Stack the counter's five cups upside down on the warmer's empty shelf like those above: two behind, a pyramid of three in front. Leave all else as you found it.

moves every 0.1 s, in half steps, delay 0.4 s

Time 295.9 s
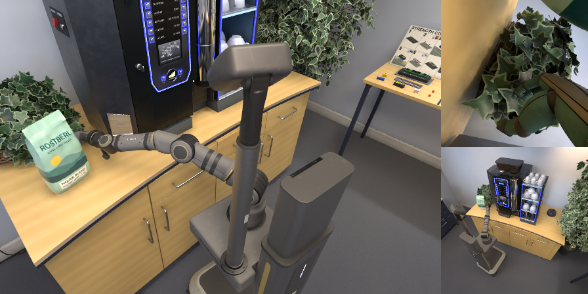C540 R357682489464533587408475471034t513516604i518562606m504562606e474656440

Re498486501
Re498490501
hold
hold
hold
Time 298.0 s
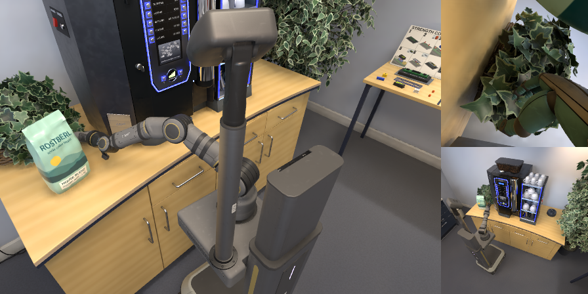C540 R356682488463533587408474471034t513516604i518562606m504562606e468638443

R506498504
hold
hold
R511492495491502489500
R521488487483504477500
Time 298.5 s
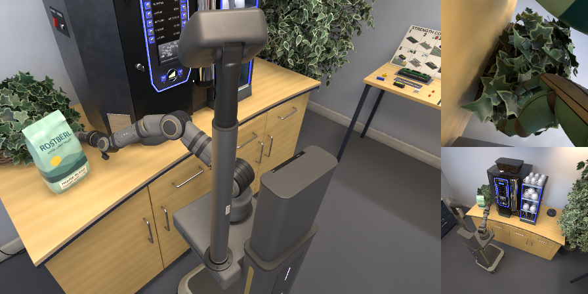C540 R357681488463534587408474471034t513516604i518562606m504562606e468636443

R527482482479506470500
R527484482478506468500
R526482485476506469500e503462457
R525482483477506471500e507472475
R525484483477506471500e513484499
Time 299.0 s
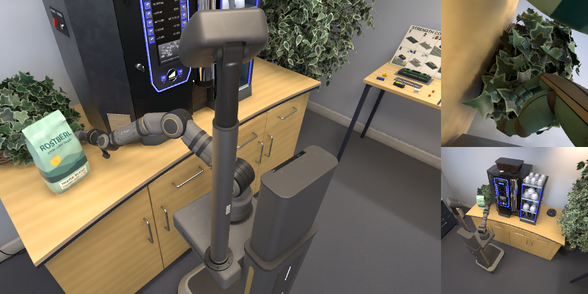C540 R360681487469544584405483474034t513516604i518562606m504562606e469630440

R527490482476506469500e514496518
R531488480473508462500e510508528
R534486479469508457500
R533484480469506457500
R530488483472504464500
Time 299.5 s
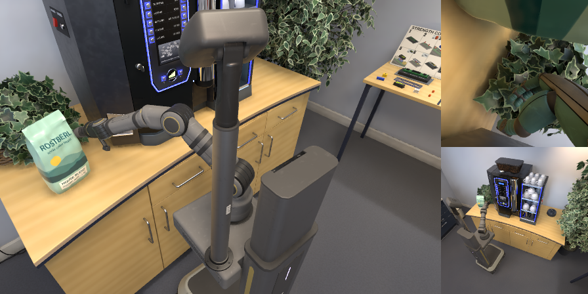C540 R365678484484561577402500480034t513516604i518562606m504562606e471624436

R519494490482504477500
R511498495491502489500
R504498500
hold
hold
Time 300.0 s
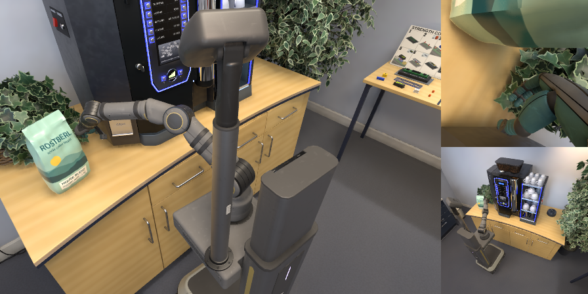C540 R372676479510578562405526482034t513516604i518562606m504562606e470629440

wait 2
R505498502 B501501500
R509498505 B501503501
R511500506 B502504501
R513500505 B502504502
R516498506500502500500 B503505502
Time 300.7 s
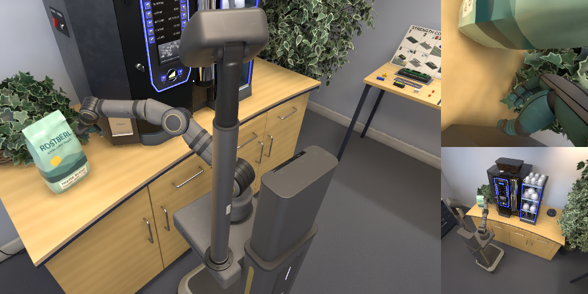C540 R373675478511579561406527482034t513516604i518562606m504562606e469630440

R518498507 B504506502
R522498510 B504507502
R524500511 B504508503
R528498510 B505508503
R529498512500502500500 B505509503
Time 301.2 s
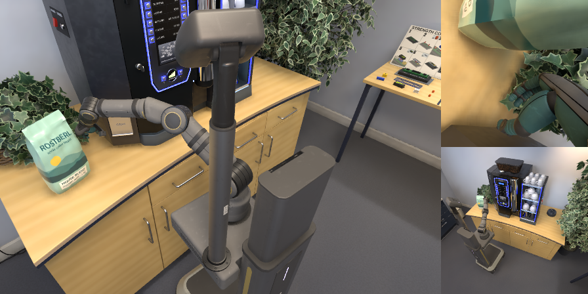C540 R372675478511579561405527482034t513516604i518562606m504562606e469627440

R532500514 B505510503
R534498514500502500500 B506511504
R536498513 B507512504
R537500515500502500500 B507512504
R539500516 B507513504
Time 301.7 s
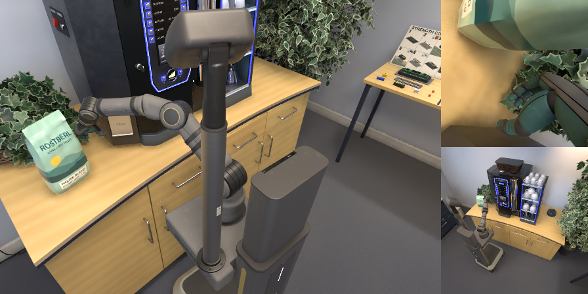C540 R372675478511579561405527482034t513516604i518562606m504562606e468622440

R542498517500502500500 B507513505
R542498517499502498500 B507514505
R545498518499504498500 B508514505
R545500518 B508514505
R545500520 B508515505
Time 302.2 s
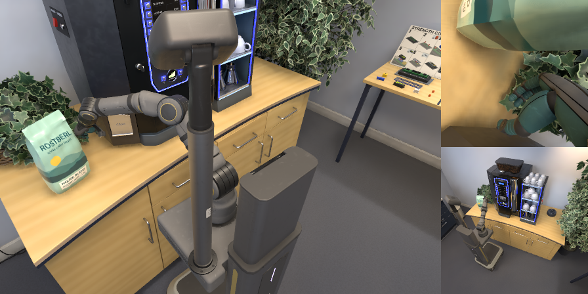C540 R372675478510578561405527481034t513516604i518562606m504562606e467617438

R547500519498502501500 B508515505
R545498518 B509515505
R547498519500504500500 B509515505
R548500521 B508516505
R547500519 B508516505
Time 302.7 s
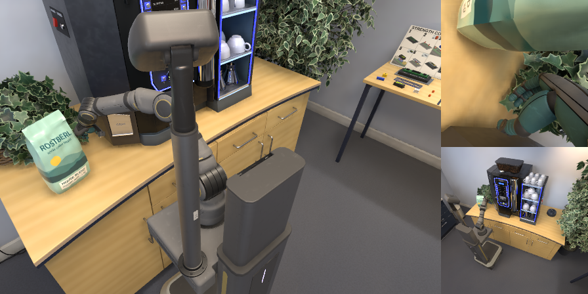C540 R372676478511578561406527481034t513516604i518562606m504562606e465612435

R547498519500502500500 B509515505
R545498520 B509515505
R545500520499502498500 B508515505
R545500518499502498500 B508515505
R545498518 B508514505
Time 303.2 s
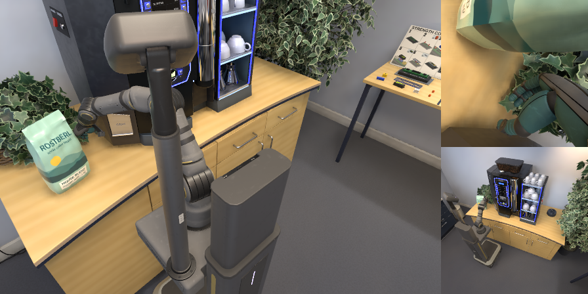C540 R372675477510578561406527481034t513516604i518562606m504562606e462608431

R543500519500504500500 B507513505
R540498518 B507513505
R539500516 B507513504
R538500517 B507513504
R537500515498502501500 B507512504
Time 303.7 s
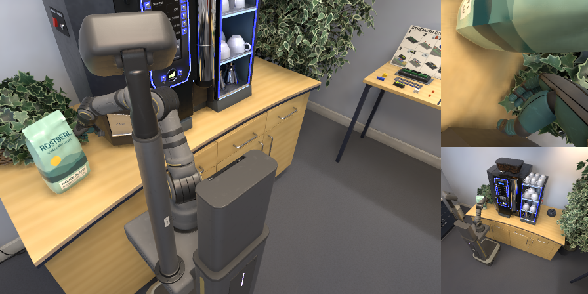C540 R371675478510578561406527481034t513516604i518562606m504562606e459605426

R534498514 B506511504
R532500514 B506510504
R530498513500502500500 B505510503
R529500512 B505509503
R526500511 B505508503
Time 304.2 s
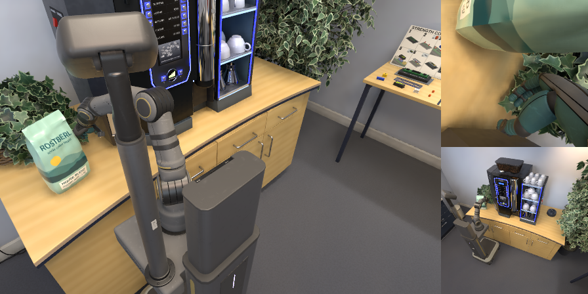C540 R371676477510579561406527481034t513516604i518562606m504562606e456603421

R524500509499502498500 B504507502
R520500511 B503506502
R516498506 B503505502
R514498507 B503505502
R511500506 B502504501
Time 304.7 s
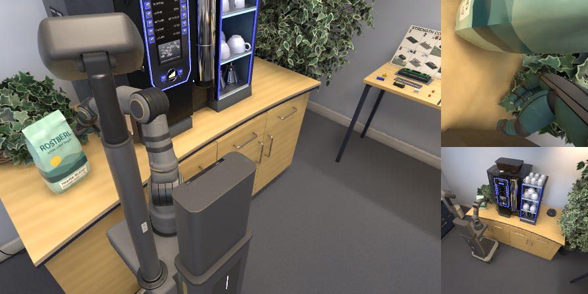C540 R371675477510579561406527481034t513516604i518562606m504562606e453602418

R509500505 B501503501
R508500503
hold
hold
hold
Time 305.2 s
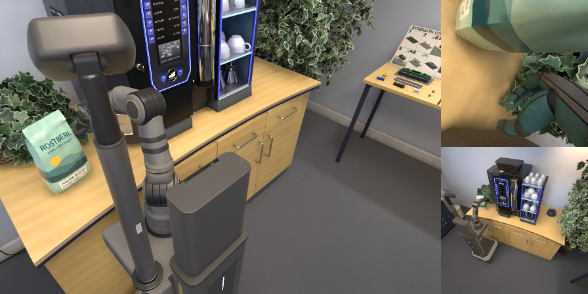C540 R371675477511579561406527481034t513516604i518562606m504562606e452601416

R478496516507500510500
R453492533513498521500
R428492555521498530500
R411492566526496537500
R402494572529496542500
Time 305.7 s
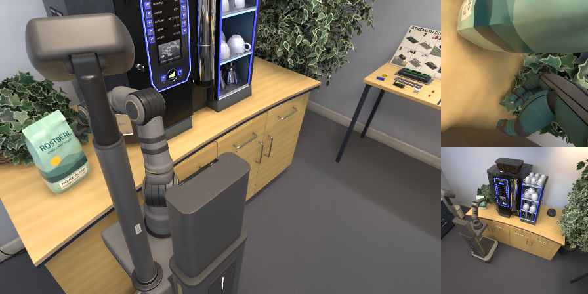C540 R370675479508578562405525481034t513516604i518562606m504562606e452601416

R401496573530494544500
R404492576534494544500
R412488579538496543500
R427488579540500537500
R445492576541504530500e427564522
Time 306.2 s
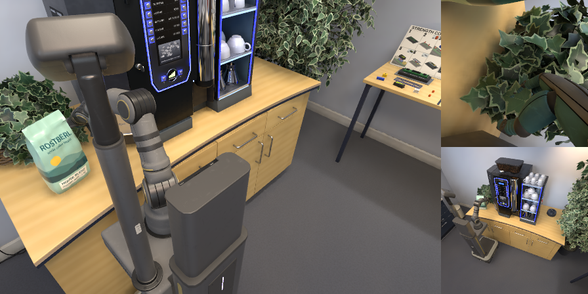C540 R351674492488565575402502482034t513516604i518562606m504562606e439607422

R463498572541506526500
R476500571543508523500
R486504569541510519500
R490504567542510517500
R491506565539510516500
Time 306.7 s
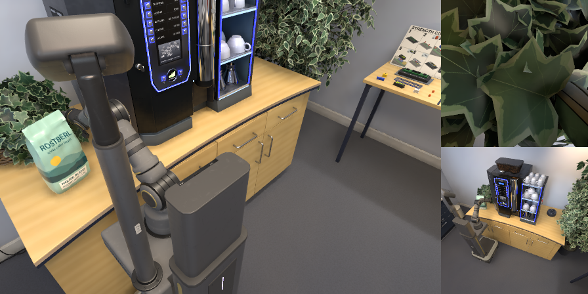C540 R334671509473536589404481479034t513516604i518562606m504562606e420619426

R492506558534510514500
R496504536524506509500
R499502518
hold
hold
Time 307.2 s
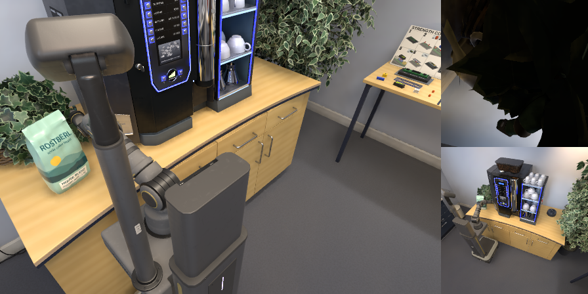C540 R331671524477505597406474479034t513516604i518562606m504562606e411637432

hold
R500500500486502504500t500498500i500502500m500502500
R500502500473504509500t500497500i500503500m500503500
R500504500457508516500
R499504503445510519500
R498504501438510522500
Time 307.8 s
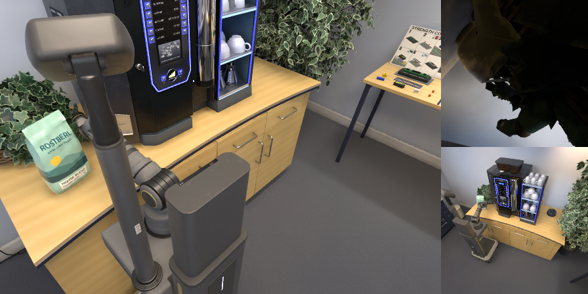C540 R331672526478499598406473479034t513516604i518562606m504562606e410640434

R496502502436510523500
R496504500435510526500
R493504499435510526500
R491504495435510526500
R491504493435510526500
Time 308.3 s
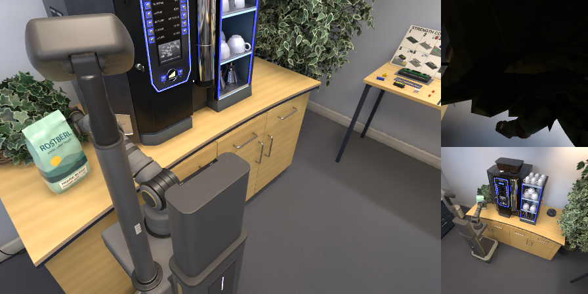C540 R331674527482534592410457499039t513513604i518565606m504565606e413635434

R489504489436510527500
R488506488438510529500
R487508486438510529500
R488508488440510528500
R489506489449508524500
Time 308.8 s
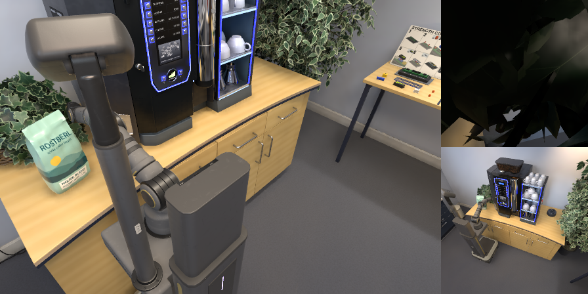C540 R329675526478572566421447531039t513513604i518565606m504565606e415635435

R492506492462506518500
hold
R499500498491502504500
hold
hold
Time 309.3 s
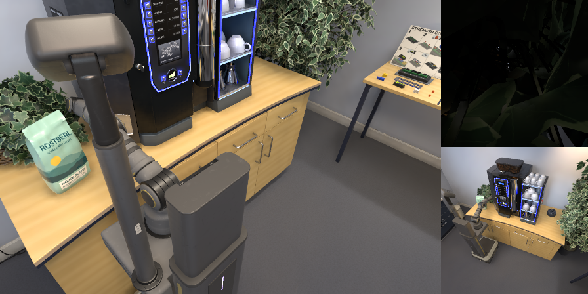C540 R326678522465589531435454560039t513513604i518565606m504565606e414639437

hold
R501514502
R501528502
R503538503
R503540503
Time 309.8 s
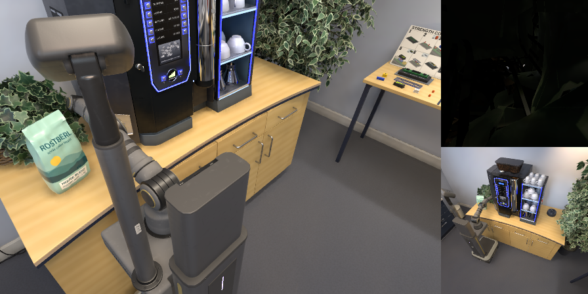C540 R325678522463590525437456564039t513513604i518565606m504565606e413640437

R503538501
R500536500
R500524500
R503510501
R508500508502504499500
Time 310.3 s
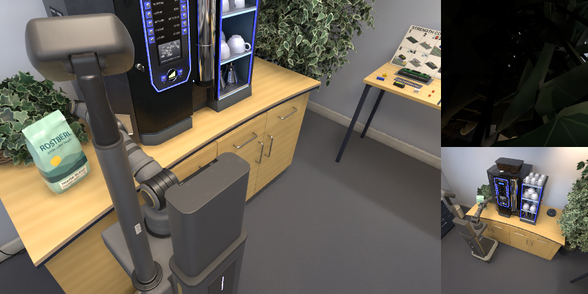C540 R326686522463590525437456564039t513513604i518565606m504565606e414642439

R512496512502508499500
R513498516503512497500
R512498517503512497500m500500499
R512500517503512497500
R512502517503512497500
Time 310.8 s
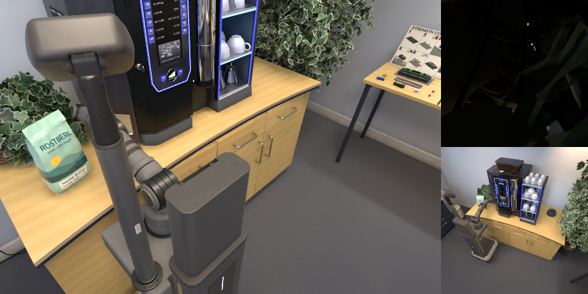C540 R327689524464589527439456565039t513513604i518565606m504565606e413643439

R512502519503512497500m499501500
R512500517503512497500
hold
R504498505
R501498502500502500500
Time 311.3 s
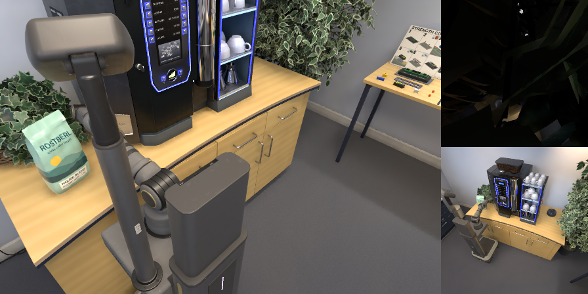C540 R329690528470590532444456570040t513513604i518565606m504565605e410646436

hold
hold
hold
R502498490
R501498478
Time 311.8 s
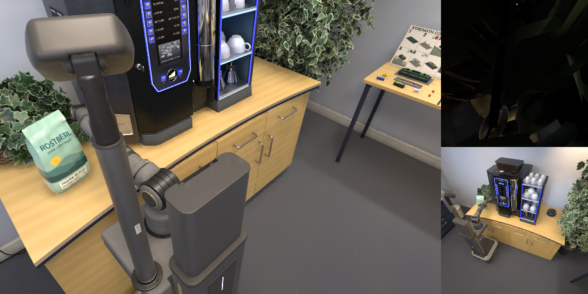C540 R330689529471590533446456571040t513513604i518565606m503566605e409648436

R499496468
R498494466
R496494471
R494496476
R493498483
R492496486
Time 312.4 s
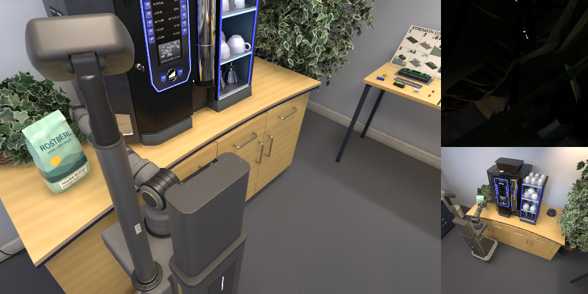C540 R330689524471590534446456571040t513513604i518565606m503566605e408642432

R494496492
R498498496500498500500
R505500502500492500500
R511500506500484500500
R515500509500480500500
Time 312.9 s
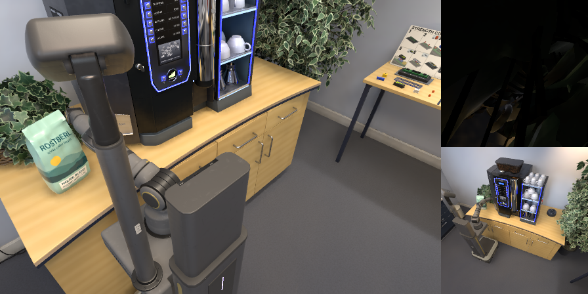C540 R328688520471590533446456571040t513513604i518565606m503566605e407640428

R510494509500480500500
R506492504501486502500
hold
hold
hold
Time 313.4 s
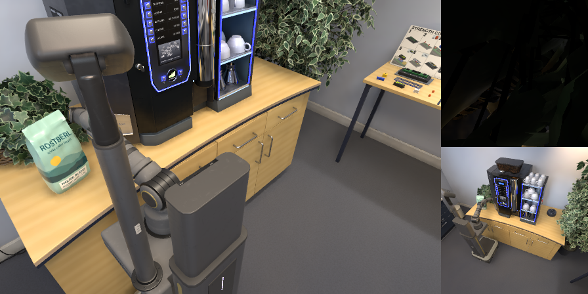C540 R330689521468590530438456565040t513513604i518565606m503566605e414637436

hold
hold
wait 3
Rt500505500i500494500m500495500
hold
R500498500t500505500i500494500
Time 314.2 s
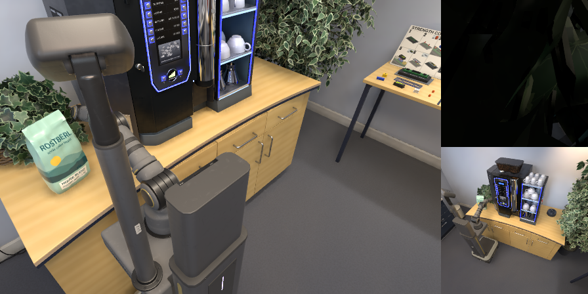C540 R330688521467589530436455563040t513513604i518565606m503566605e416636438

Rt500504500i500494500m500495500
Rt500504500i500494500m500495500
Rt500504500i500494500
Rt500504500i500494500m500495500
Rt500504500i500494500m500495500
Rt500504500i500493499
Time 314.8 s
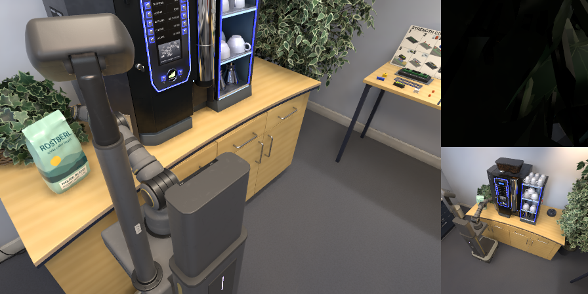C540 R330688521467590530436455563024t513520604i518555606m503558605e416636438

Rt500504500i500493499m500495500
Rt500505500i500494500m500495500
Rt500505500i500495500m500495500
Rt500505500m500495500
Rt500505500i500498499m500495500
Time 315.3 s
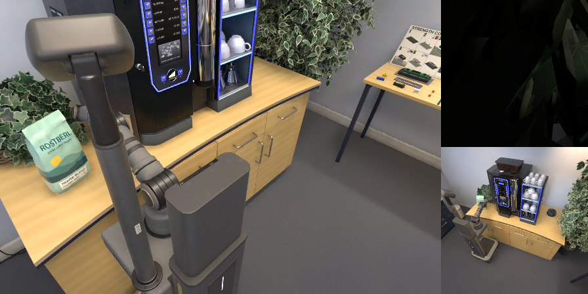C540 R330688521467589530436455563010t513525605i518546605m503551605e416636438

Rt500501500m500495500
Rt500505498i499495498m501499499
Rt501513495i499490496m501497497
Rt501517493i499488495m501497497
Rt501515495
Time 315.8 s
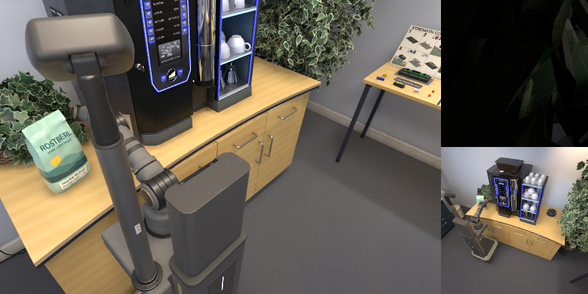C540 R330688521467589530436455563003t513529605i518544606m503545606e416636438

hold
Ri496490496m500496498
Rt502515494
R502494506
R505490513500504500500
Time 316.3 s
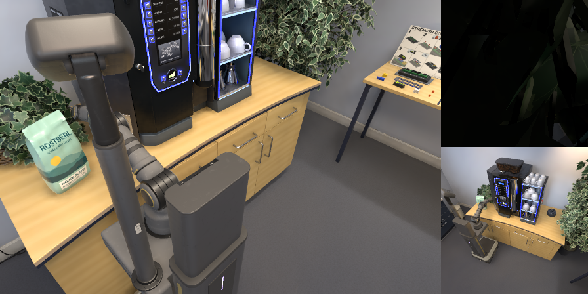C540 R330688521467590530436456563000t513531604i521541605m504545605e416636438

R508488523500510500500
R508488529500516500500
R508488534500522500500t504517494i501488495m500496498
R507486532500524500500t505519493i500486494m500495498
R503486523501518502500t505521491i498486493
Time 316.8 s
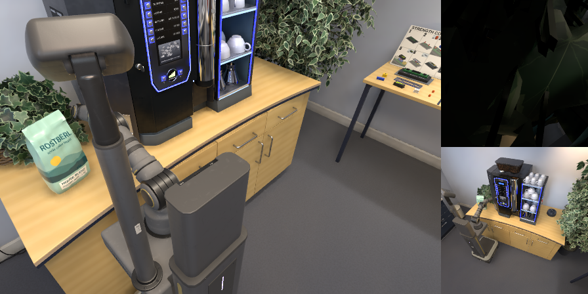C540 R331687523468590530439456566000t511531604i516542605m504545604e415637437

R501490513503510501500i495488494m500494497
hold
hold
hold
hold
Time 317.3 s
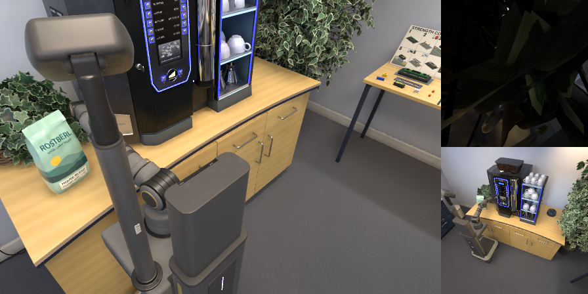C540 R332685529472590534448456573000t512531604i520540605m504545605e409645434

R501476497t506521491
R502454495
R504436494
R506432498
R506432499
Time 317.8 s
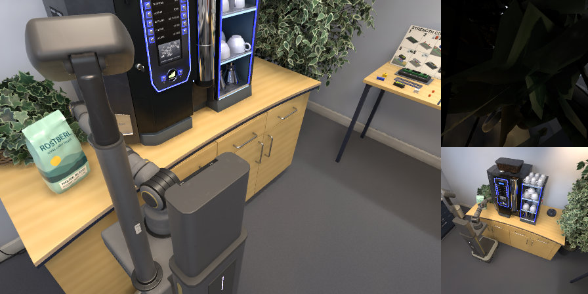C540 R332683529473590535448456573000t512531604i520541605m504545605e409645434

R504432498501498502500t507521491i496487494
R506436498
R507438495500498500500
R510444483500496500500
R514450466500494500500
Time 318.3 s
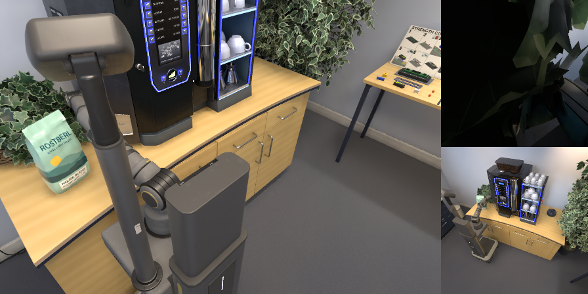C540 R332670528472590534448456573000t512531604i520541605m504545605e410639433

R522460445501490502500
R530470428500488500500
R539472424500488500500e547408441
R546468430500490500500
R550466439500490500500
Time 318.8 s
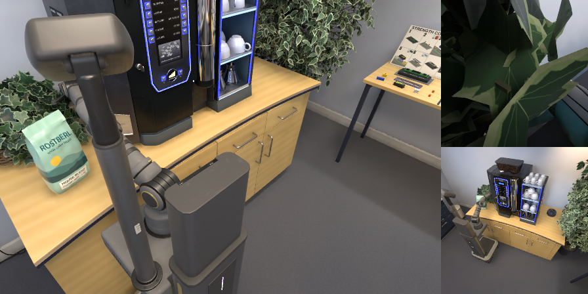C540 R335658523471589534445455571000t513531604i519541605m504545604e413629428

R550466444497490499500t507522491i497486493
R549466446497490499500
R550464448499492498500
R549462453500492500500
R548462455500492500500
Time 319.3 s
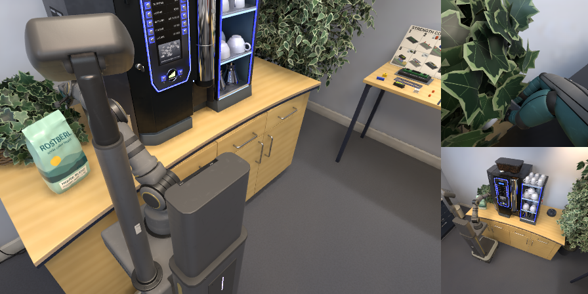C540 R345651506467589531439455565000t513531604i518541605m504545604e427610417

R548466455498492501500
R549468453500492500500
R558470447t506520491m500497499
R565470444499496498500
R573476441497500499500
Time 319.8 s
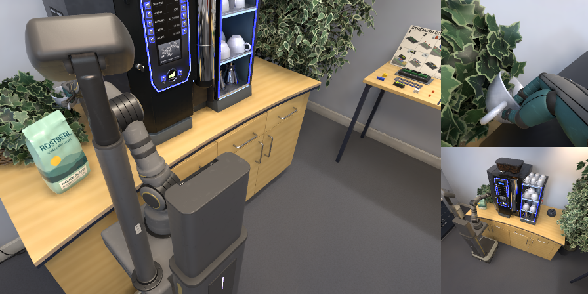C540 R355644496466589529435455561000t514531604i516543605m504544604e441602409

R579482440
R580486438498506501500
R581490435500510500500
R583494434500512500500
R584498436499512498500t504520491m500495497
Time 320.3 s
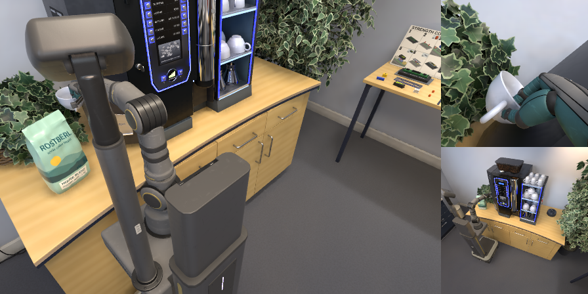C540 R372638481465589528434455560000t515532604i516543606m503544605e460598400

R573500443499510498500
R560502453499508498500
R536500472498506501500
R517498488t503520491i500484492m501497498
hold
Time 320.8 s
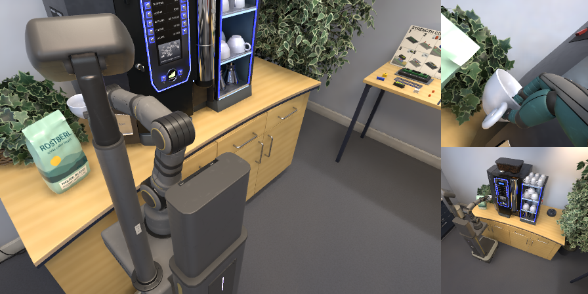C540 R389637467467589531438455564000t514532604i516543605m503544605e477602383

hold
hold
hold
hold
R499498503
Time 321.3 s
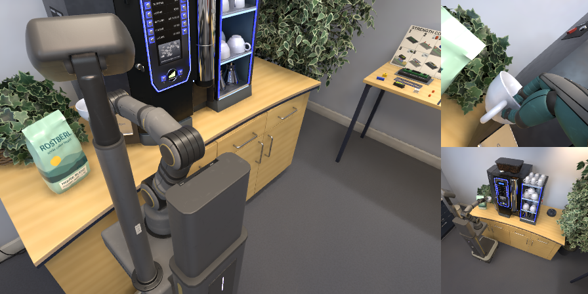C540 R393637464468590531440456566000t515532604i517543605m504544604e481604377

Rt502519491
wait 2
B497500500
B487498500
B472496499
R506496499 B459495498
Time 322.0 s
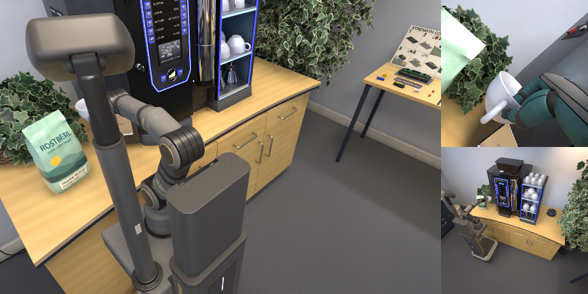C540 R393637464468590531440456566000t514532604i517543605m504544604e481604377

B449494498
B442492499
Rt501519492 B439492499
B441492498
B448493498
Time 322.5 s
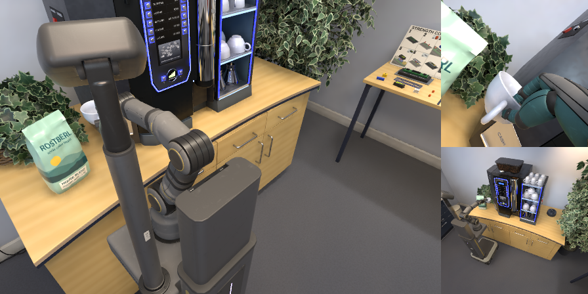C540 R404637456468590531440456566000t514532604i517543605m504544604e493604368

B457494499
B469496499
B483498499
B496496498
B503489492
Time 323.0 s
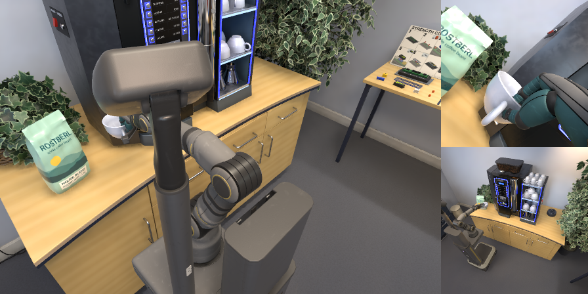C540 R429637438468589531440455567000t513532604i517543605m504544604e517604350

B506477483
R505498502500500500500 B507465475
B508455468
B510447462
B511440457
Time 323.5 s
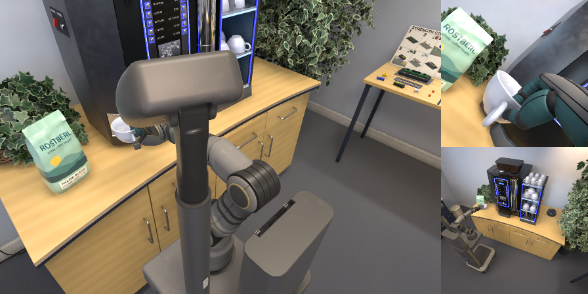C540 R436637438469590532441456568000t513532604i517542605m504545604e522604351

B511436454
B511434452
B511435453
R501498502 B511438455
B510443459
